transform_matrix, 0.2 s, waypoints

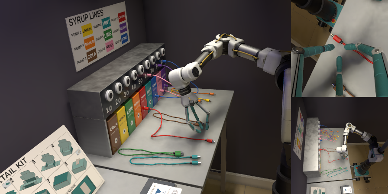R 407 -87 947, -38 1 -93, 92 -4 -38, 28, tips 0 -21 199, 18 10 200, -18 10 200. Base. Camera 128 1101 1681, 40 -82 -41, -91 -39 -10
matrix: 0.041 0.924 -0.379 0.407 0.999 -0.040 0.012 -0.087 -0.004 -0.379 -0.925 0.947; gripper: 0.028; thumb: 0.000 -0.021 0.199; index: 0.018 0.010 0.200; middle: -0.018 0.010 0.200
base: 0.000 0.000 0.000

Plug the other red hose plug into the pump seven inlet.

matrix: 0.076 0.925 -0.372 0.387 0.997 -0.070 0.029 -0.078 0.001 -0.373 -0.928 0.916; gripper: 0.029; thumb: 0.000 -0.021 0.200
